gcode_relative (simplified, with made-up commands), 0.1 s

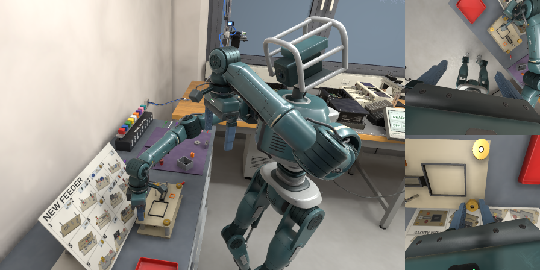R 603 -64 87, 0 0 -100, 31 95 0, 31. L 403 105 476, 0 0 -100, 0 -100 0, 110. Base. Camera 721 656 824, -39 -79 -48, -91 41 5

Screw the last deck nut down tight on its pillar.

T1 G91 G1 X0.0 Y0.0 Z0.0 A0.1 B0.2 C-0.2 S30.6
